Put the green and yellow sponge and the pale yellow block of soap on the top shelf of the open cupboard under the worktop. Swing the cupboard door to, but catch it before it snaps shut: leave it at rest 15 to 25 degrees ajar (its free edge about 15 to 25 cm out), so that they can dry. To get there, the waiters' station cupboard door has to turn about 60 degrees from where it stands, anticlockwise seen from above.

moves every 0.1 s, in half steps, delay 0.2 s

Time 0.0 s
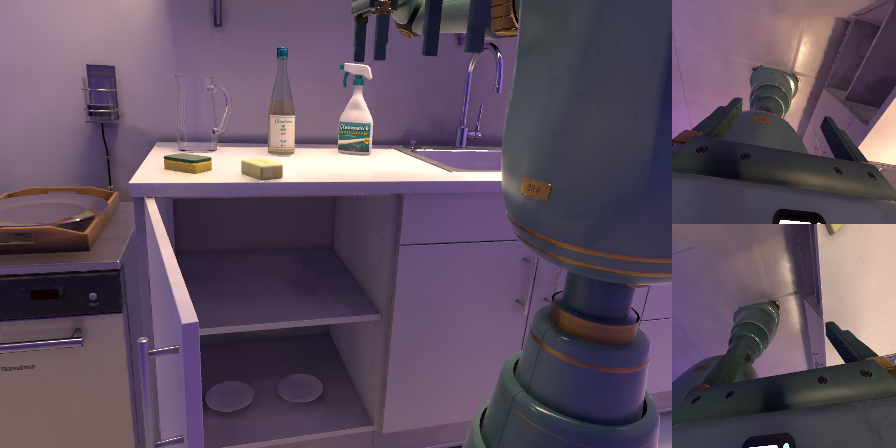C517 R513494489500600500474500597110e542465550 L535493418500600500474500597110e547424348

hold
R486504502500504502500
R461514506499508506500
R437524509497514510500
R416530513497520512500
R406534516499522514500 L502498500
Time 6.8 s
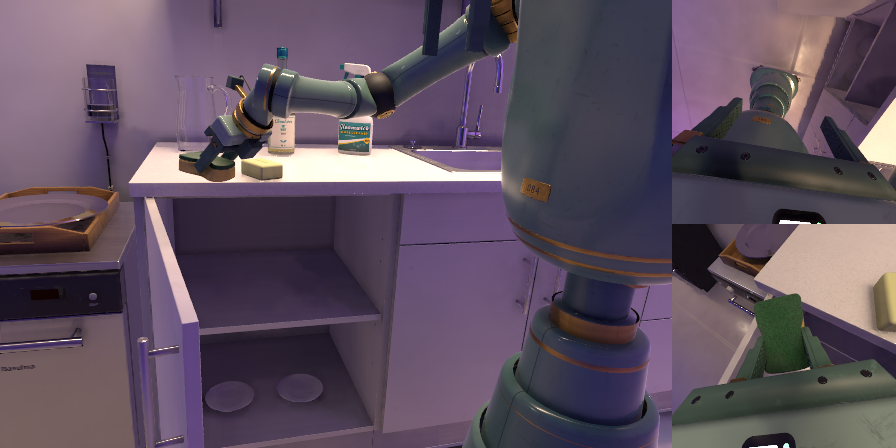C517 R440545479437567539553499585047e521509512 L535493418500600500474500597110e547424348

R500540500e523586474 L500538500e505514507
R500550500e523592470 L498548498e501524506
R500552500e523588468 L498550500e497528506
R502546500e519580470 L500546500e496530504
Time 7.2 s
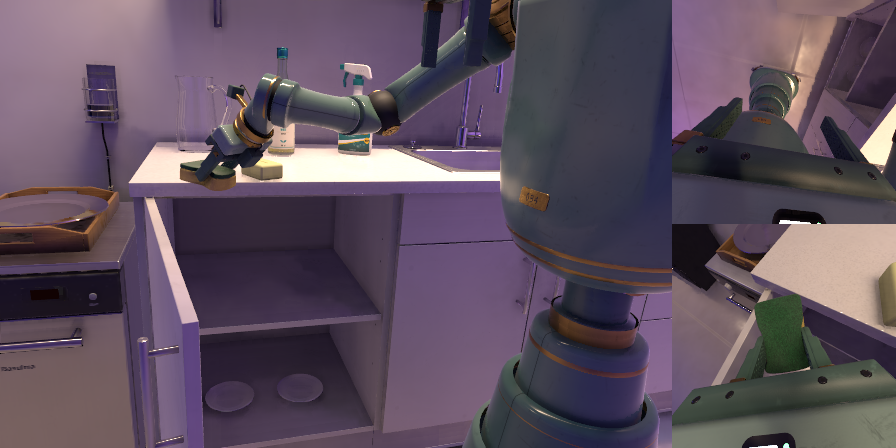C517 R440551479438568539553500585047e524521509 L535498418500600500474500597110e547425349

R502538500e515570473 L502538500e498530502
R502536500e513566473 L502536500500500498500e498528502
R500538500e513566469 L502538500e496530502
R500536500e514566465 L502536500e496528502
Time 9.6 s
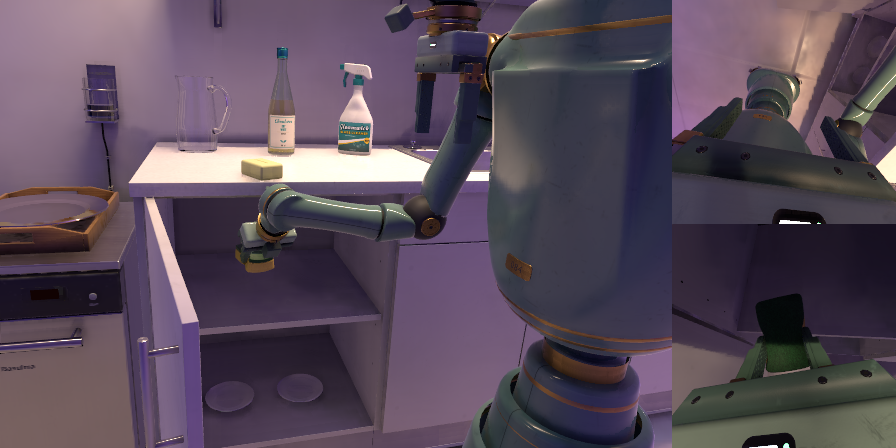C517 R457604510467572562588500547047e547568489 L535520418500600500474500597110e547441351

R537566572496524500500e499496526
R532566574496520500500
R526564577498512500500
R522562577498502500500
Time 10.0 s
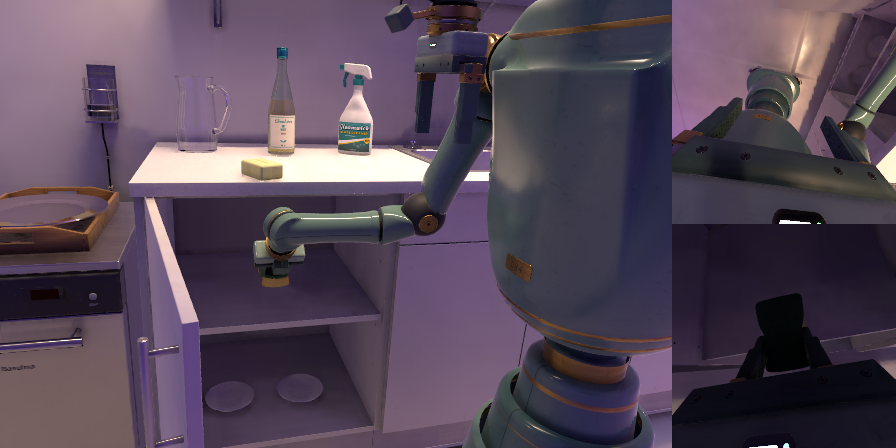C517 R466620526482573565596500527047e547567494 L535520418500600500474500597110e547441351

R518566572498496500500
R512566560498494500500
R508560539
R504548515
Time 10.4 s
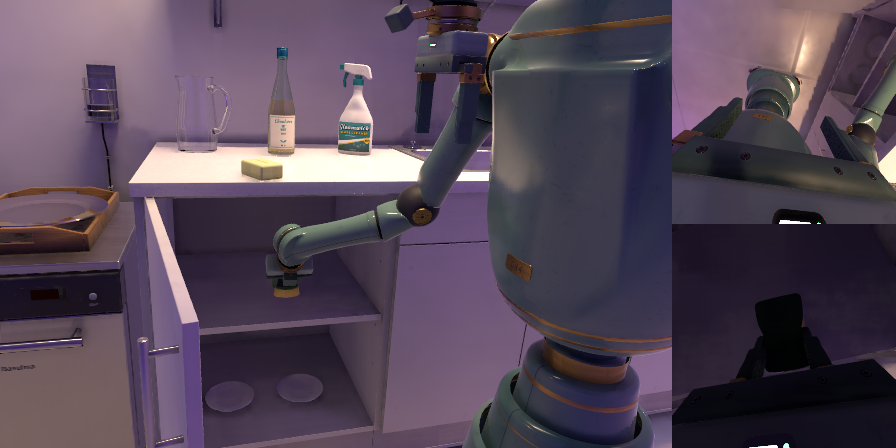C517 R471635543485574565598500522047e545564502 L535520418500600500474500597110e547441351

R502526502500498500500
hold
R498500498
hold
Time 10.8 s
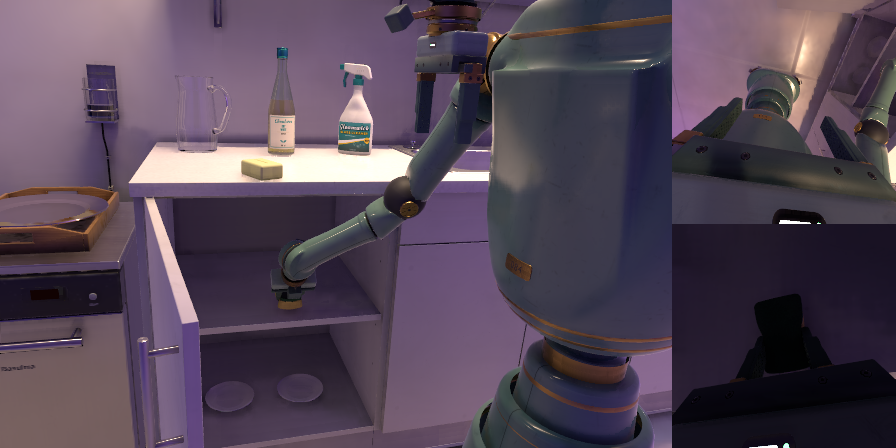C517 R472645549485574565597500523047e538561502 L535520418500600500474500597110e547441351

hold
hold
R502504500
R502508500
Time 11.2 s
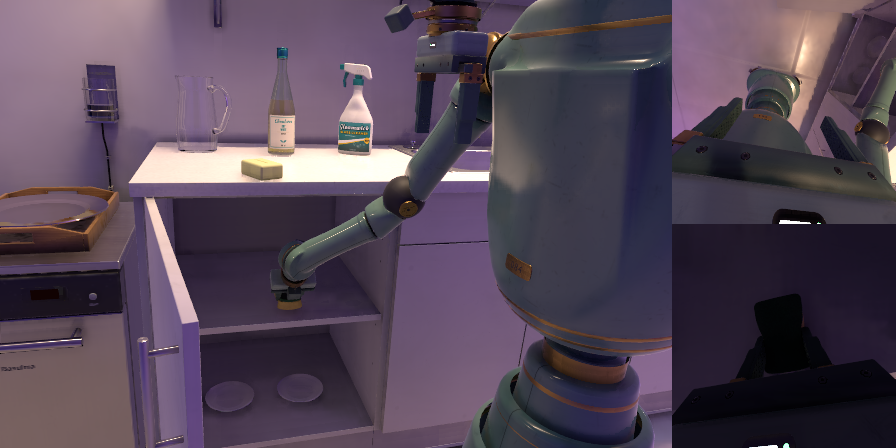C517 R472645549484574565597500524047e538561502 L535520418500600500474500597110e547441351

R502510500
R500510500
R500510500
R500510498
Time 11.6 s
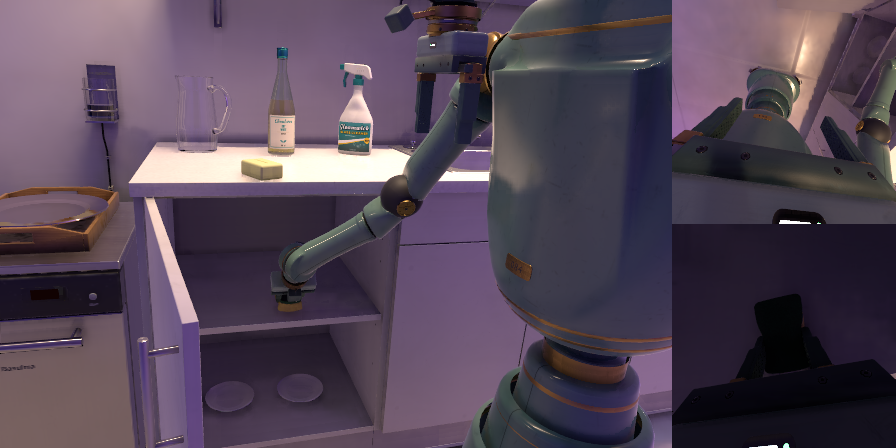C517 R472647549484574565597500524047e536560502 L535520418500600500474500597110e547441351

R500510498
R500510500
R500510500
R502508500e461476484
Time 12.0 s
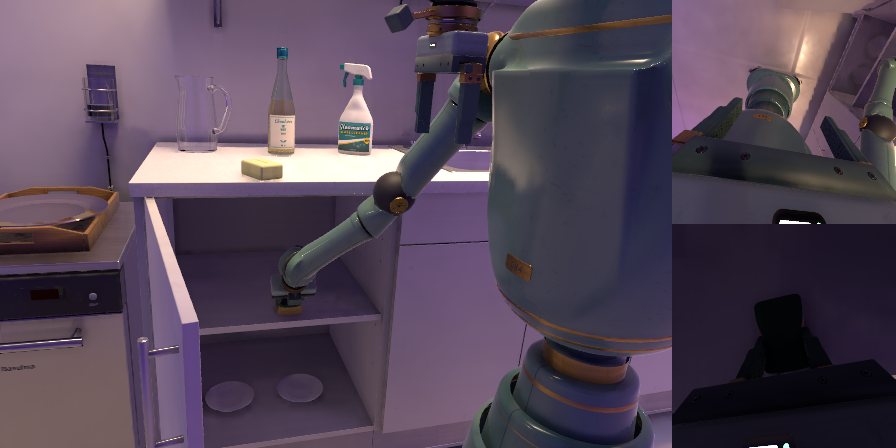C517 R472650549484574565597500524047e532558500 L535520418500600500474500597110e547441351

R502498500e510506505
R502498500e529516513
Re515508508
hold
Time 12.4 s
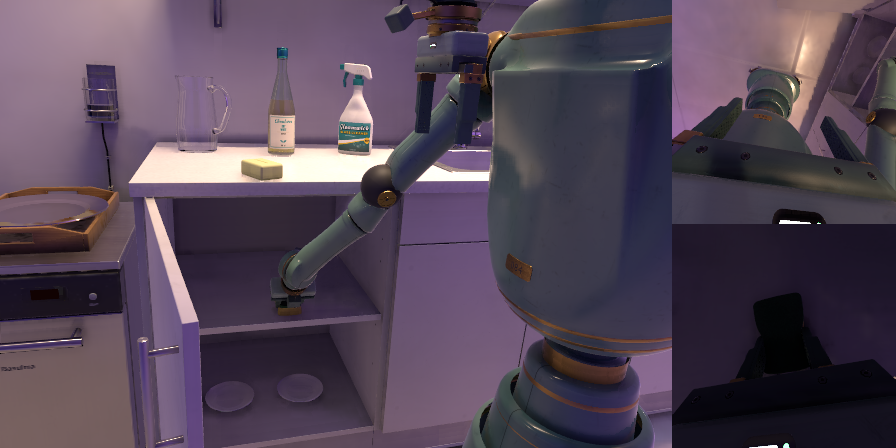C517 R472651549484574565597500524047e527555498 L535520418500600500474500597110e547441351

hold
hold
R502500500500500500537
R504500500
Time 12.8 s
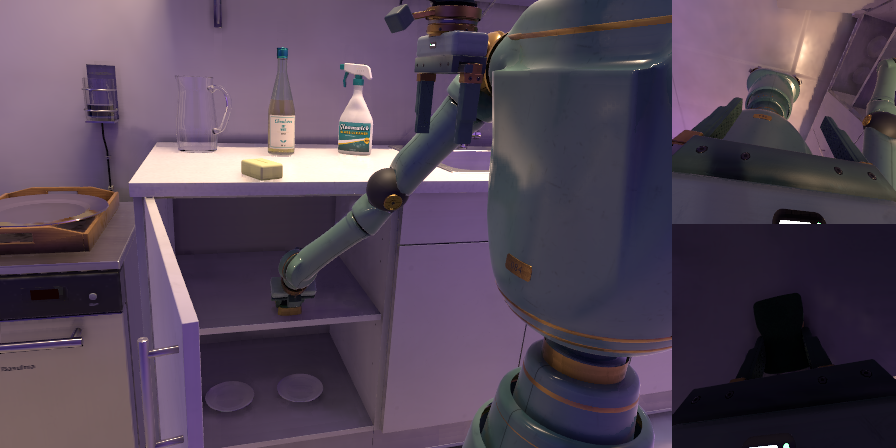C517 R472651549484574565597500524047e529557499 L535520418500600500474500597110e547441351

hold
hold
hold
hold
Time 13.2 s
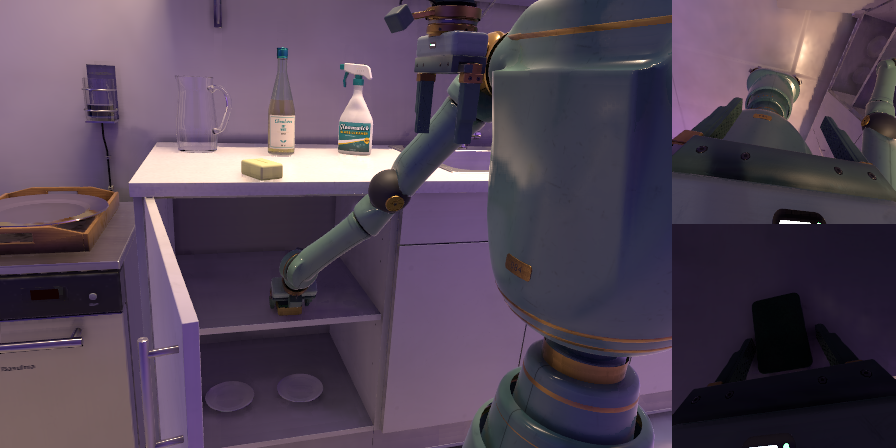C517 R473651549484574565597500524084e530557499 L535520418500600500474500597110e547441351

R501484492
R504468484
R507458477
R504448462500502500500
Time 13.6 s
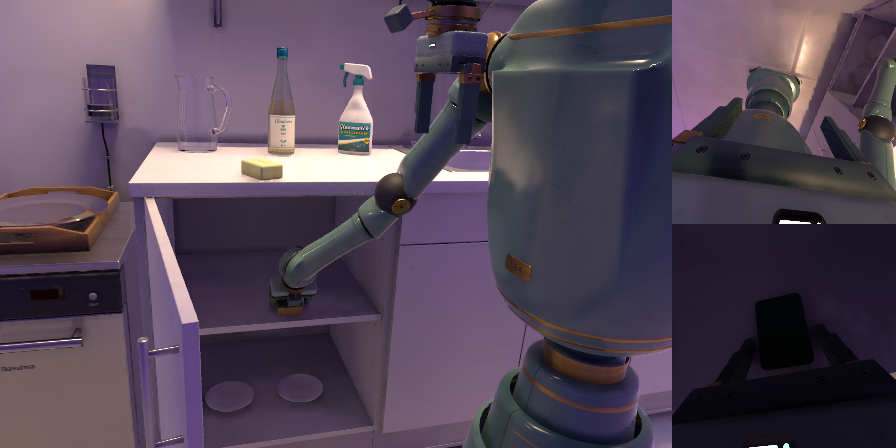C517 R473649548484574565597500524084e533559500 L535520418500600500474500597110e547441351

R502444448498506500500
R493454429498512500500
R487460416500514500500
R487444418502510500500
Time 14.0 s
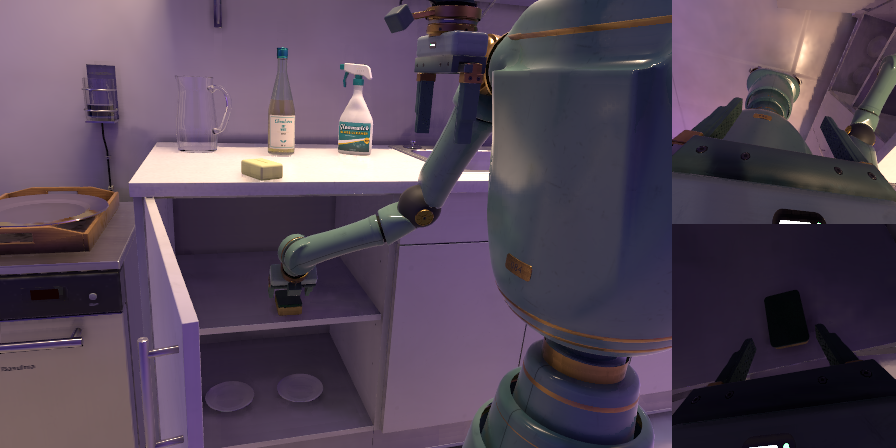C517 R473638538486575564598500521084e546565501 L535520418500600500474500597110e547441351

R491426429504502500500
R498412441506494501500
R503406452508490501500
R504402458508490501500
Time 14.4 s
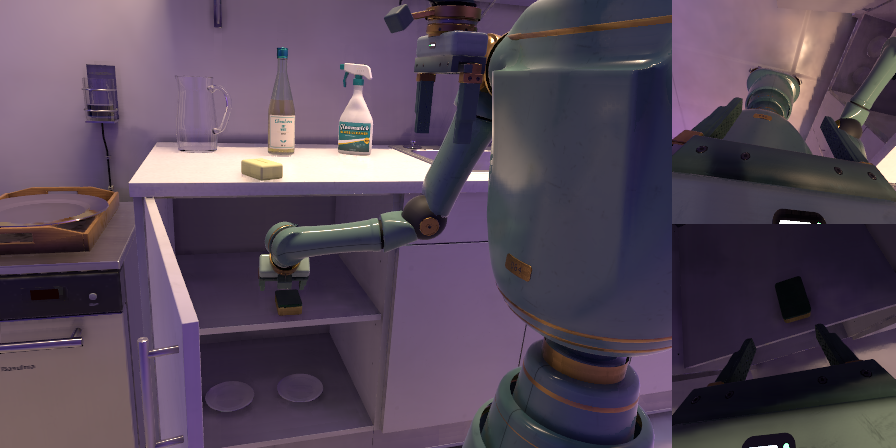C517 R470624521488575566599501517084e547568489 L535520418500600500474500597110e546441351

R504400460510488501500
R504400462510486503500
R504398464510486503500e510502479
R506396466510486501500e502500482
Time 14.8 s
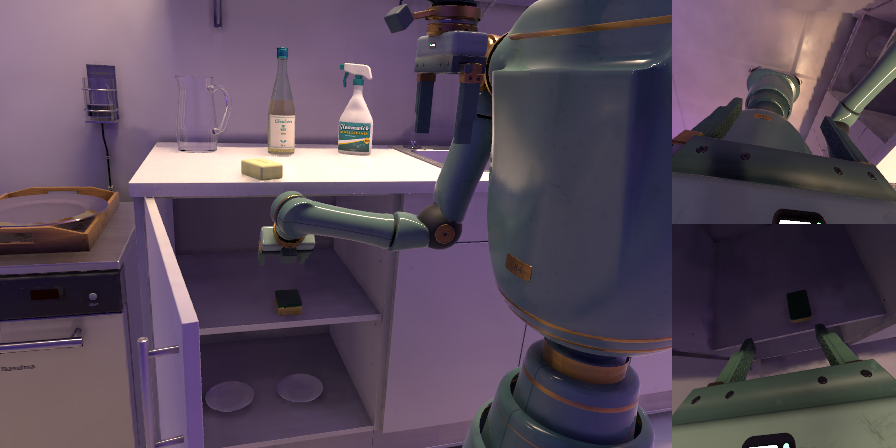C517 R471602512481570568596501527084e553570481 L535520418500600500474500597110e547441351

R506396464510486501500e498498478
R508396465508486503500e495496475
R505394468508484503500e488496477
R503392472510484503500e478494478
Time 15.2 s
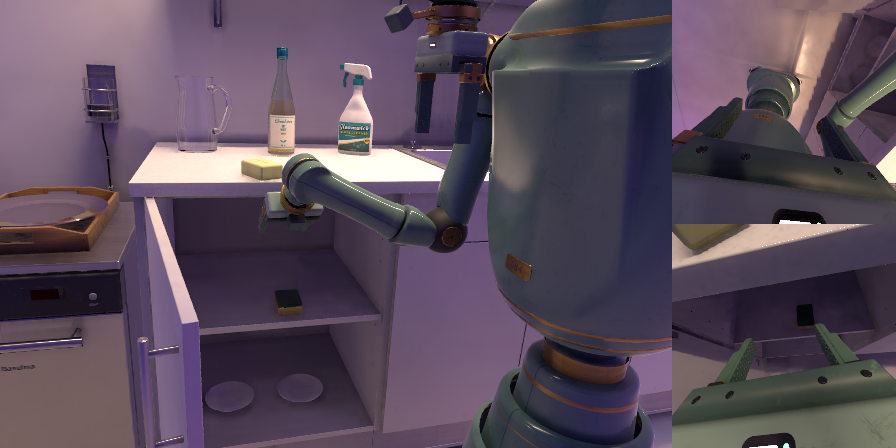C517 R472580504472566570593500537084e555570476 L535520418500600500474500597110e547441351

R500394482508484503500e470490483
R490396497506482503500e457486491
R484404518504482502504e447484502
R477424550500482500500e446482520
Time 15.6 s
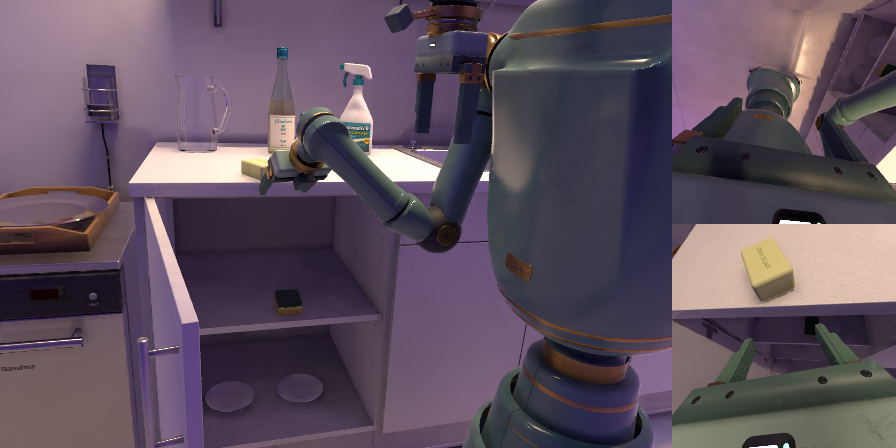C517 R473557499461562569587500549084e550569472 L535520418500600500474500597110e547441351

R477444564496482496508e449480529
R489454545494482495500
R500464518494486497500
R504480504498492500500
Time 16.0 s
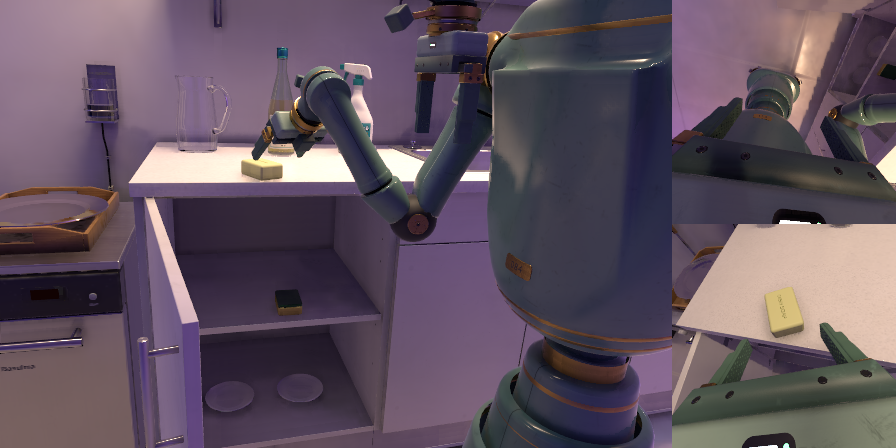C517 R468541509453563562579500561096e539565475 L535520418500600500474500597110e547441351

R502494500500498500500
hold
hold
R493514509
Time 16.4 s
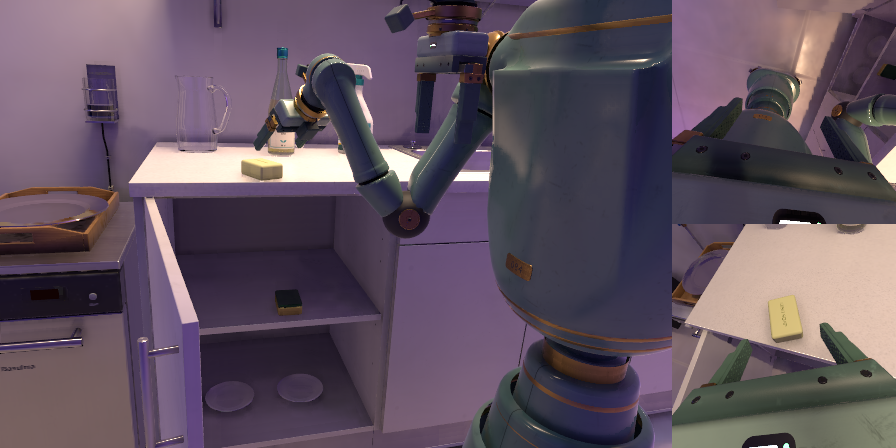C517 R468538510450565558576500565096e535563474 L535520418500600500474500597110e547441351

R484528520
R479536530
R475542531
R475542529500500500500e517506550
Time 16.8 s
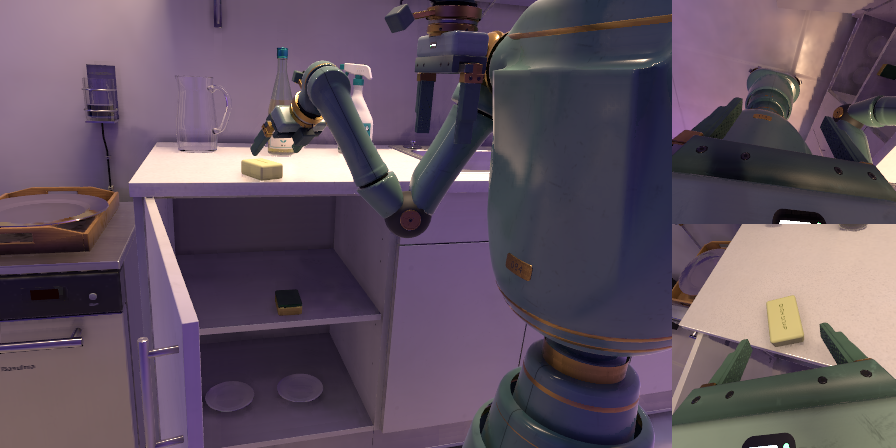C517 R466542513450565558576500565096e537564478 L535520418500600500474500597110e547441351

R477542530
R479536526
R484526520
R493514509
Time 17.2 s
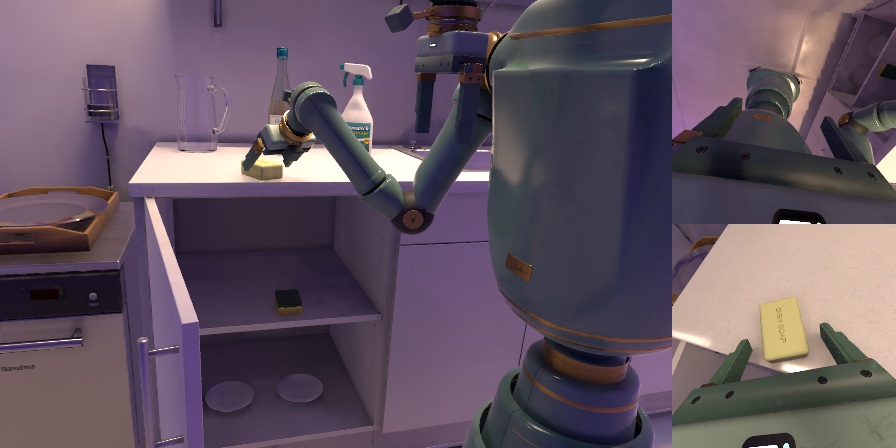C517 R460552520451565558576500565096e540565488 L535520418500600500474500597110e547441351

hold
hold
R500498500500500500460
R500498500500500500460
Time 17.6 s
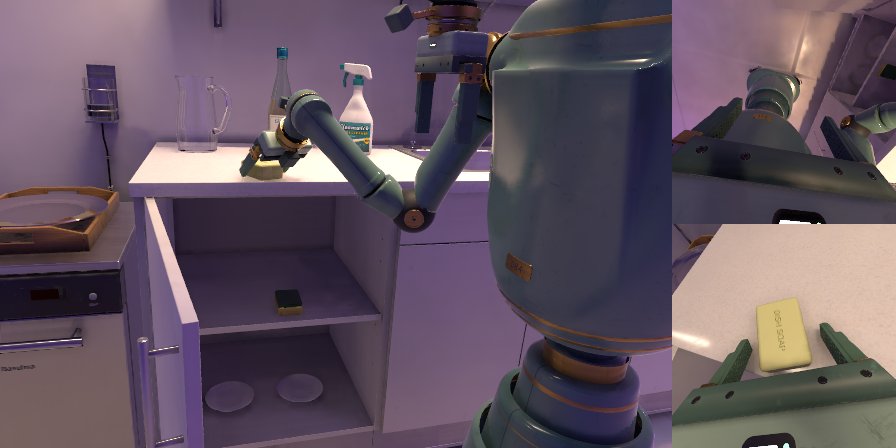C517 R459554522451565558576500565096e541565491 L535520418500600500474500597110e547441351

R502498500500500500465
hold
R500494500
R500474500
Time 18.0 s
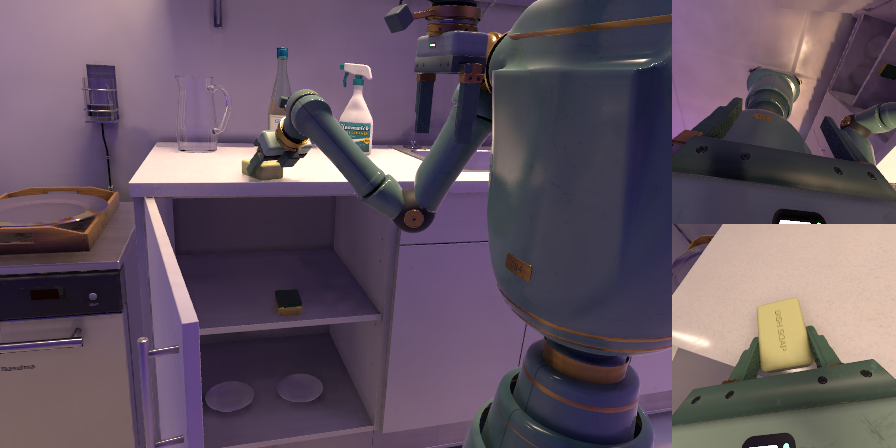C517 R459554522451565558576500565060e541565491 L535520418500600500474500597110e547441351

R502454500
R502448500
R502452500
R502472500
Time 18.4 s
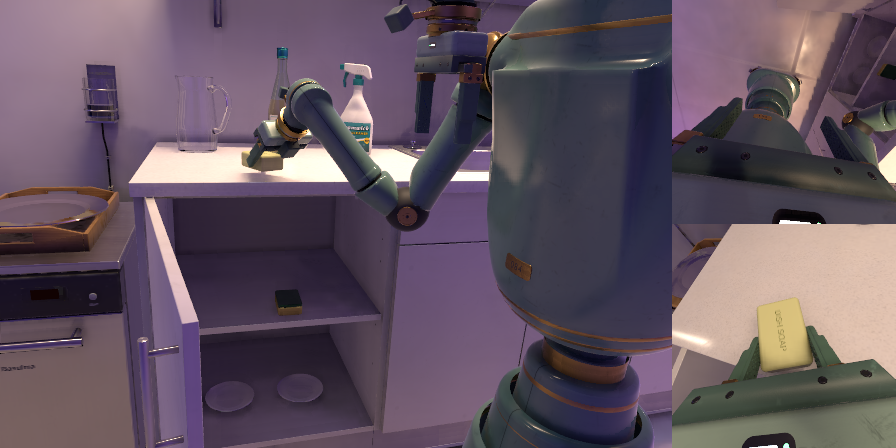C517 R459548522451565558576500565060e538564489 L535520418500600500474500597110e547441351

R500490500
R500496500e499500508
hold
hold
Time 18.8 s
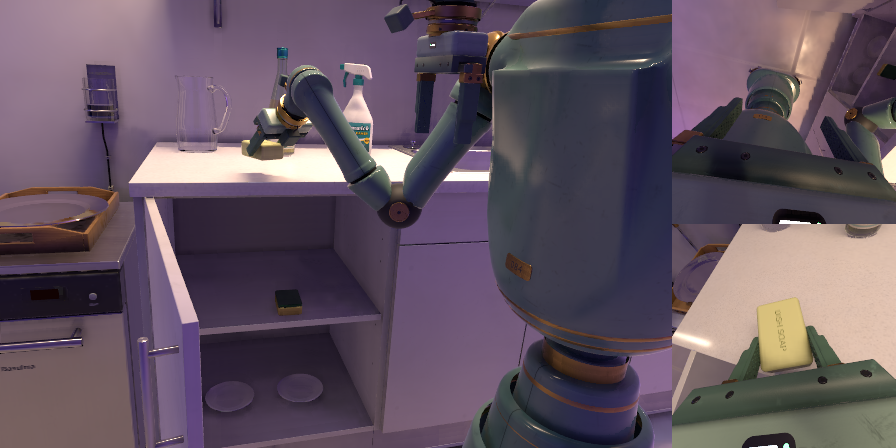C517 R459543522451565558576500565060e533562486 L535520418500600500474500597110e547441351

R512498477502504502500
R525498450502508502500
R538500428502512500500
R545502414502516500500e522508430
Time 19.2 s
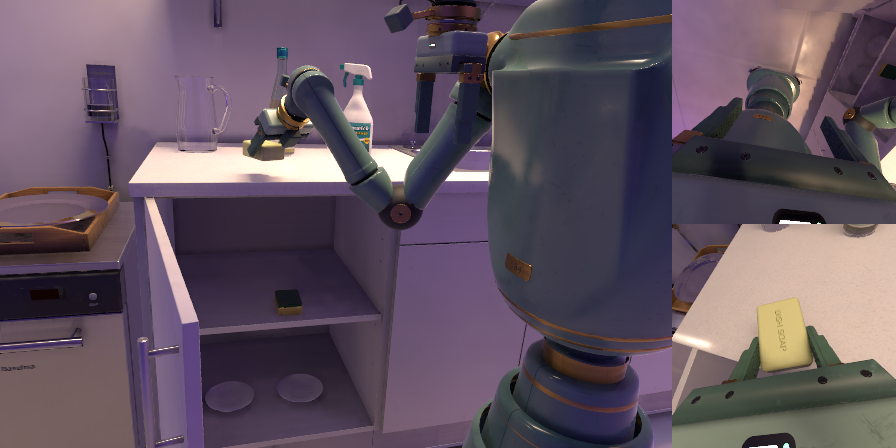C517 R460543519451564559578500563060e534562485 L535520418500600500474500597110e547441351

R550506411502518502500e531508431
R554516411502518502500e542508430
R557534422502518500500e555512441
R557554440502520500500e567516461
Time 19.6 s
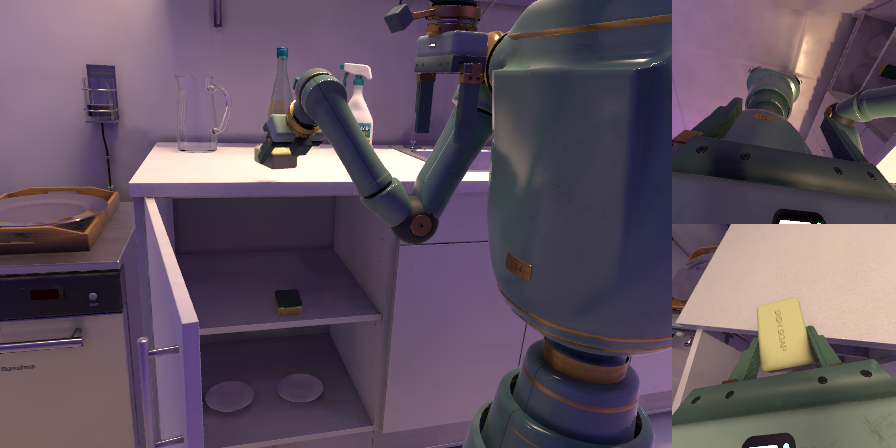C517 R470544500458563565584501554060e539564471 L535520418500600500474500597110e547441351

R551578471500518500500e574520490
R542592502500514500500e573522518
R531594529500510500500e566520539
R524592543498508500500e555516550
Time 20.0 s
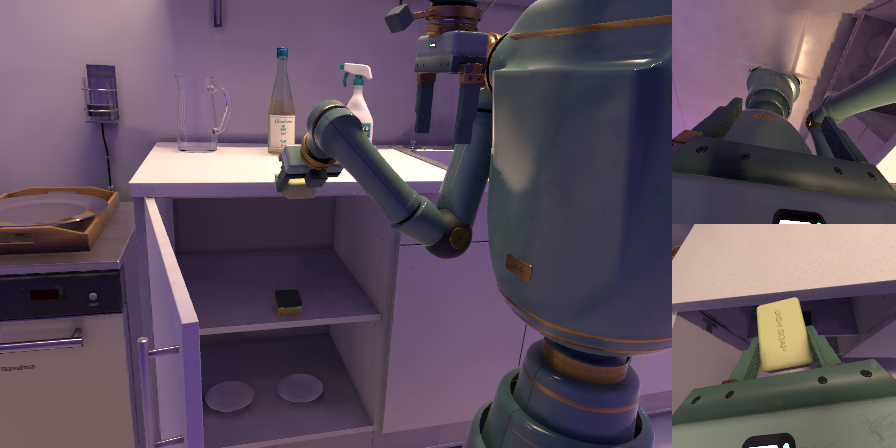C517 R481558490467562571591500542060e553568463 L535520418500600500474500597110e546441351

R519590550498506498500e546512555
R514588554498504498500e540508557
R512588556498504500500e536504556
R516588556498504500500e532500554
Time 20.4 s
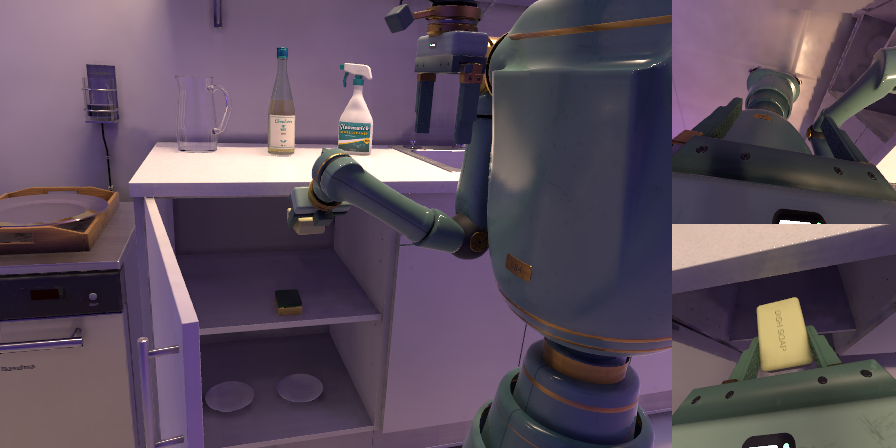C517 R486579500472563573593500536060e566572473 L535520418500600500474500597110e547441351

R518586558498506500500e529498553
R516584558500506500500e521496550
R518580560500508500500e515494544
R520578560498508500500e512494539
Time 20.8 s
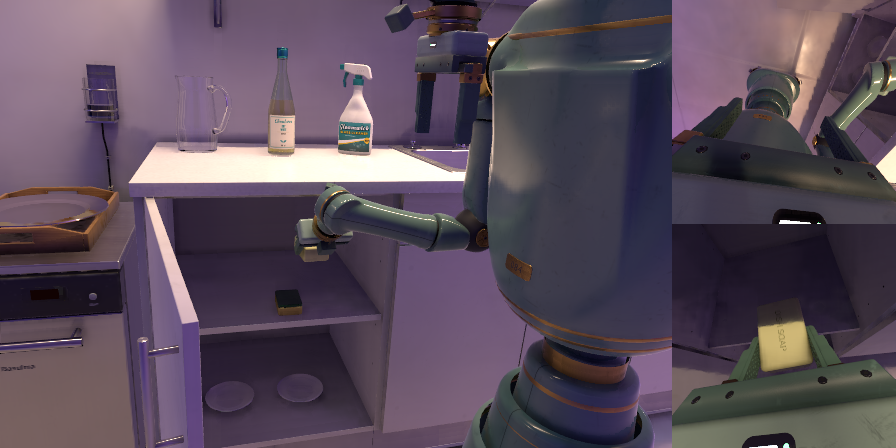C517 R489599513475564573595500532060e573572485 L535520418500600500474500597110e547441351

R523576565498510500500e506494537
R525572569500512500500e500494534
R526568573500514500500e494492534
R528562579498518500500e489492531
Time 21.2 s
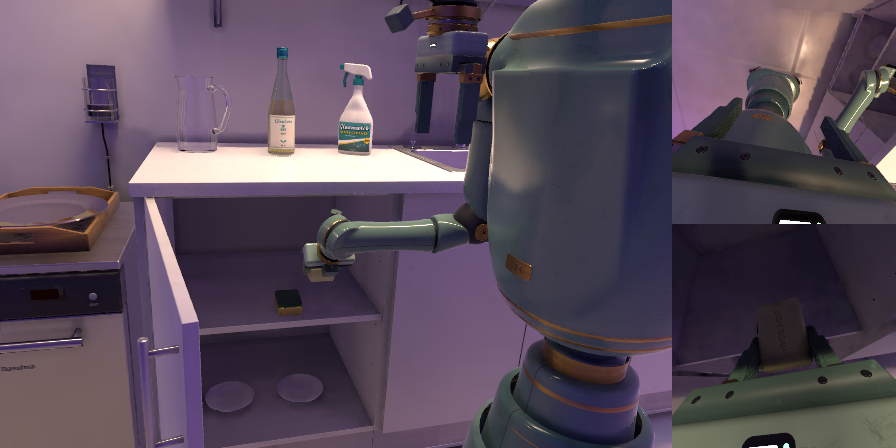C517 R494617527481564574597500525060e575571494 L535520418500600500474500597110e547441351

R531554584498522500500e483494526
R533548584500524500500e479494526
R530546578500522500500
R527550569500518500500
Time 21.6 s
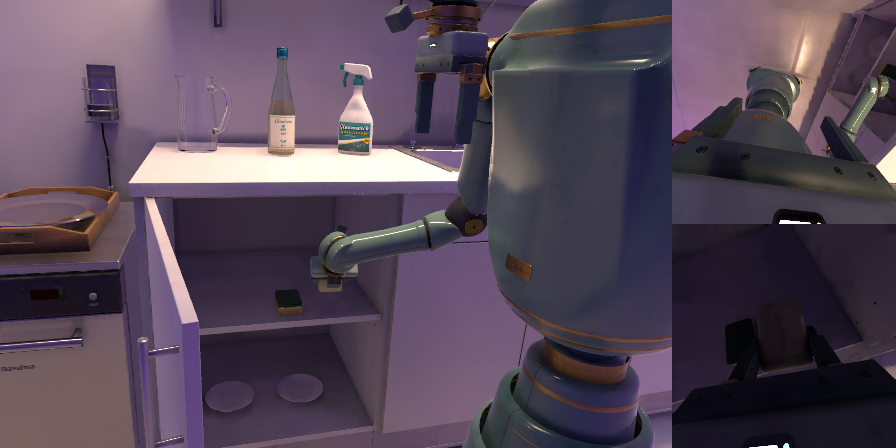C517 R500631545492565576599500510060e573569501 L535520418500600500474500597110e547441351

R521554547500512500500
R512554523500508502500
R505548509
R500538500500500500524
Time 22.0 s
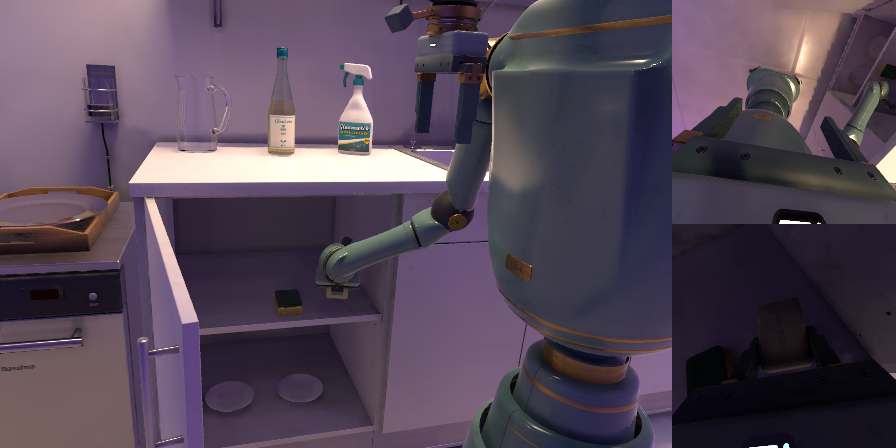C517 R506643559502564577600500498060e566568505 L535520418500600500474500597110e547441351

R498520498
hold
R500500498
hold
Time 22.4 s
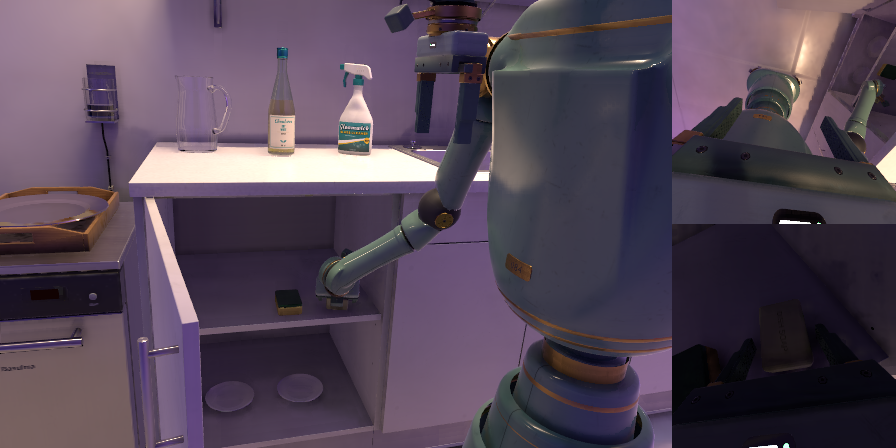C517 R506650559502564577600500497084e558567504 L535520418500600500474500597110e547441351

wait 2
R501480486
R499458472
R494446459500496500500
R485444450498488500500e545506491
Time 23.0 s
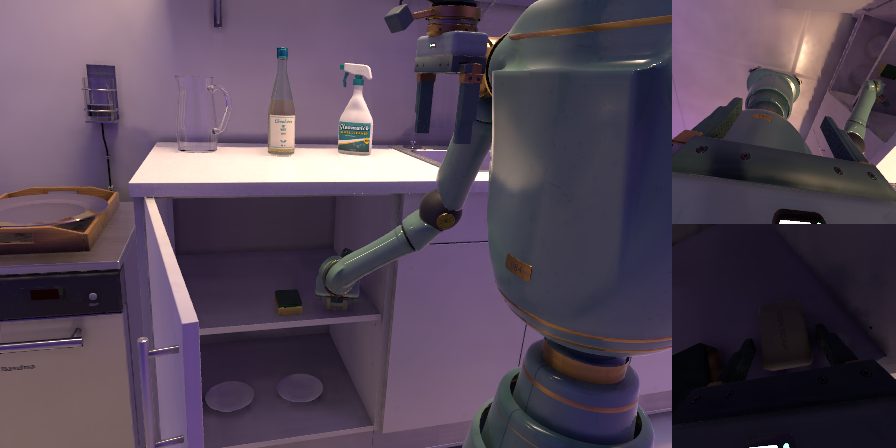C517 R506648558502564576600500497084e560568504 L535520418500600500474500597110e547441351

R471452437496476500500e537502494
R454464425494466499500e525502495
R445470416494458497500e516500502
R443470411494452497500
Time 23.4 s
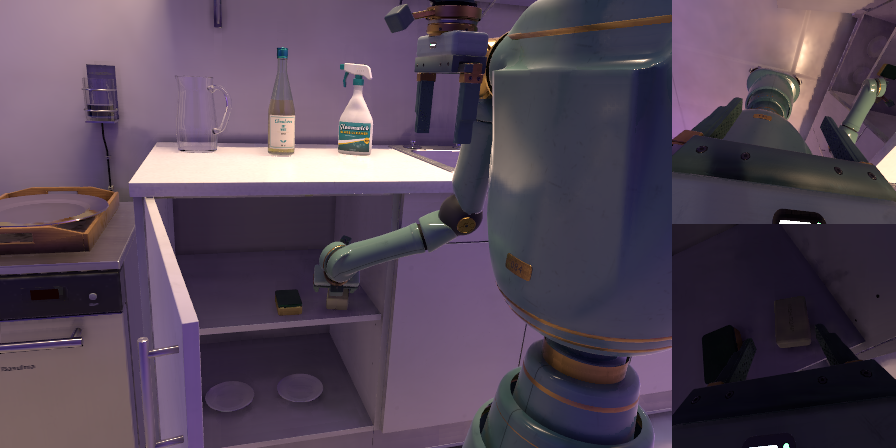C517 R502637547495566575600500507084e570569502 L535520418500600500474500597110e547441351

R445460412496452500500
R451448416498456500500
R457440417500456500500
R460436419500458500500e504494519
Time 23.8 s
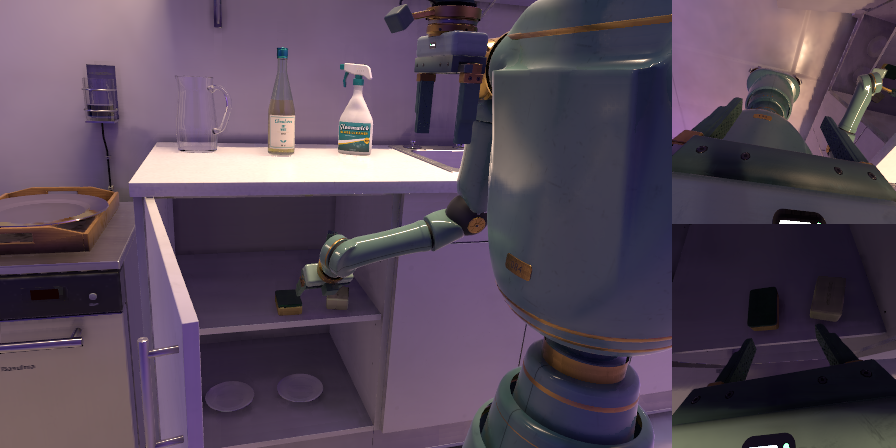C517 R490630528472569566592500539084e574569502 L535520418500600500474500597110e547441351

R464434422502460502500e498494520
R468432422502462502500e495496513
R470430422502462502500e491496511
R470426424502462504500e485496512
